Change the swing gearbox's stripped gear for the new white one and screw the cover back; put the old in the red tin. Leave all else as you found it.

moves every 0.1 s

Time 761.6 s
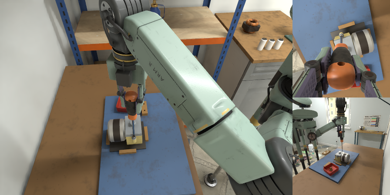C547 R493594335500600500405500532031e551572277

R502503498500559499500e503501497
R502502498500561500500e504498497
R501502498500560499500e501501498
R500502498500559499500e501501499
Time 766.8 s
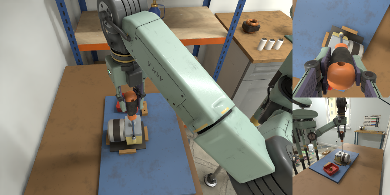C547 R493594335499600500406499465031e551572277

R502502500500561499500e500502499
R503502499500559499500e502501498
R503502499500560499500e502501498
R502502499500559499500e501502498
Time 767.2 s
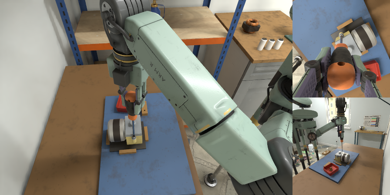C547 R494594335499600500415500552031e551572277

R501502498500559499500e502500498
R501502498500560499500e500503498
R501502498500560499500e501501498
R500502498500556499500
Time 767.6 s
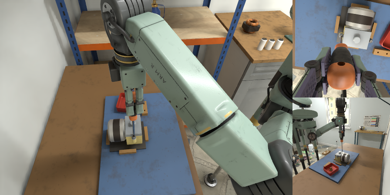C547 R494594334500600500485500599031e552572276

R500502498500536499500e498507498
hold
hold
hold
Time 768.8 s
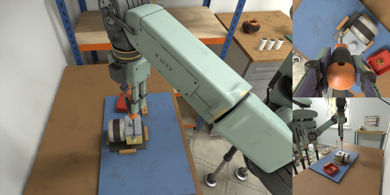C547 R494592335500600500420500560031e557563278

R498500500500442500500e499500501
R498500500500443500500e498501501
R497500500500442500500e498500501
R498500500500442500500e500498501
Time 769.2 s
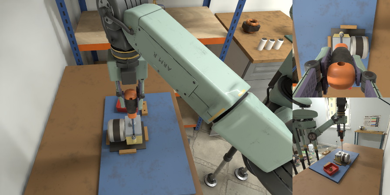C547 R493592335500600500403500478031e556563279

R498500499500442500500e498501501
R498499498500442500500e500500501
R498500498500442500500e501498501
R499500498500442500500e500499500
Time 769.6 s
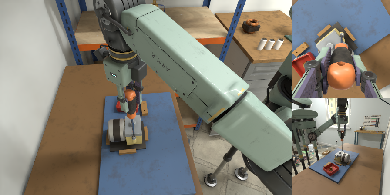C547 R492592334500600500454500411031e556562279

R500500498500443500500e501500499
R500500497500442500500e500501499
R500499497499442500500e501500499
R501499498500442500500e502499499
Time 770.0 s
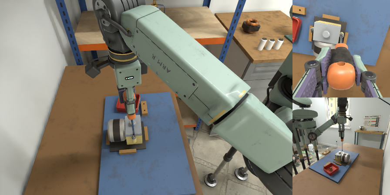C547 R492592333500600500537500407031e556562279

R502500498500441500500e501502498
R502500498500443500500e502500498
R502500499500442500500e502498499
R503500500500447500500e499503498
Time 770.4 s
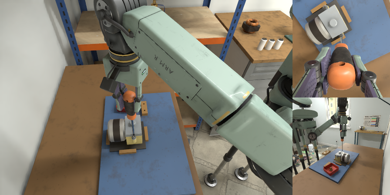C547 R492592332500600500595500469031e557562278

R502503500500466500500e497508497
R500506499500487499500
R500506500
R500504501500504500500
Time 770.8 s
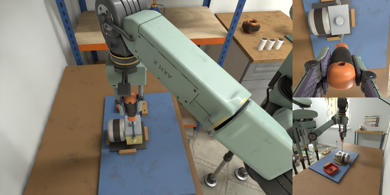C547 R493594332500600500600500499031e557564277

R499503501500525500500
R498502500500547499500e491513498
R497502501501558499500
R498502501501559499500
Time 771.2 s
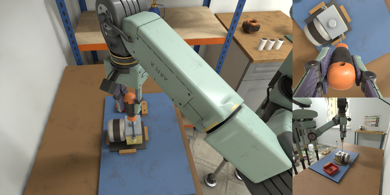C547 R492594333500600500584500445031e553569277

R498502502500560499500e492511500
R499502502500560499500e495506501
R500502503500561500500e499501500
R500502502501559499500e500501500
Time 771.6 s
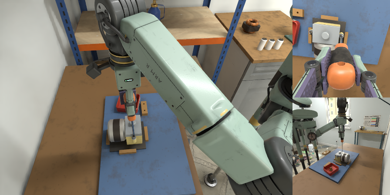C547 R492594334499600499511499401031e551572277

R500502502501560499500e500500500
R501502503500561499500e498503500
R502502503500561500500e498503500
R502502502500561499500e501501499
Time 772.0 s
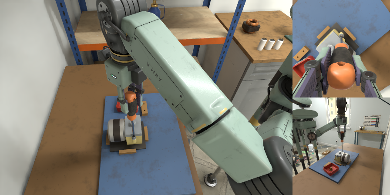C547 R492594335499600499429499429031e550572277

R502502501501560499500e500502499
R502502500501560499500e502500498
R502502500500559499500e501502498
R502502500500560499500e501501498
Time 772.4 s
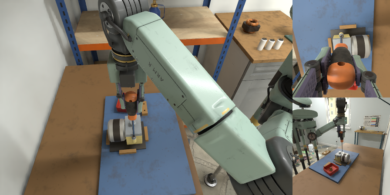C547 R493594335500600500400500510031e551572277

R502502499500560499500e501501498
R502502498500561499500e502502497
R502502498500560500500e504499498
R501502498500559499500e503500498
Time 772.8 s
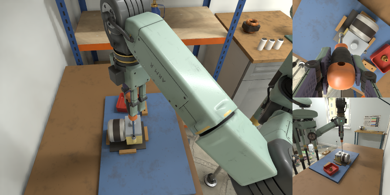C547 R494594334500600500445500583031e552572276

R501502498500559499500e501501498
R500502498500555499500
R500502498500535499500
hold
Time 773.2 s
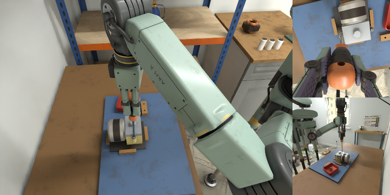C547 R494594334500600499515501599031e550574276

hold
R500502500500501500500
hold
R500502500
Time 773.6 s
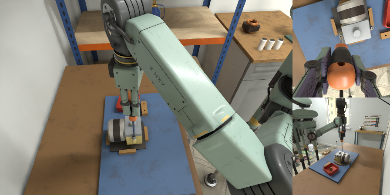C547 R494594333500600500517500599031e550574276

R500501500500499499500
R500497500500494499500
R500493501500486500500
R501494502500468500500e509484503
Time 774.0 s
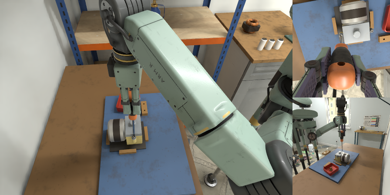C547 R494593334500600500501500600031e551572276

R500497502500451500500e513479503
R499499502500443500500
R498499502500443501500
R498500502500443501500e507490502
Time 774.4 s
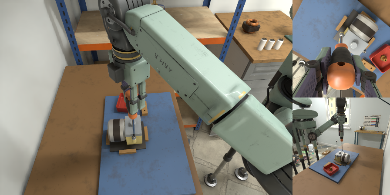C547 R494592335500600499426501568031e556563278

R498500501501441501500e500499501
R498500501501443500500e500499501
R498499500500443500500e499499502
R498499500499441500500e498500501
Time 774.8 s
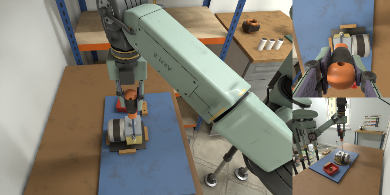C547 R493592335500600500401500488031e556563279

R497500500500443500500e499500501
R497500499500443500500e499500501
R498500498500443500500e500501500
R499500498500442500500e500501499
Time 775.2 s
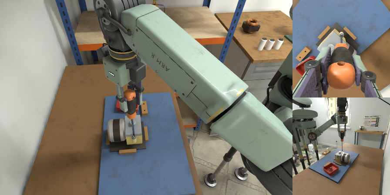C547 R492592334500600500444500417031e556563279

R499500498500441500500e500501499
R499499497500441500500e503497500
R500500497500442500500e502499499
R501500498500442500500e500502498
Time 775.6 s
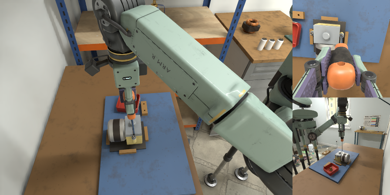C547 R492592333500600500528500404031e556562279

R501500498499442500500e501500499
R502499498499443500500e502500499
R502499498500443500500e502500498
R502500498500442500500e502500498
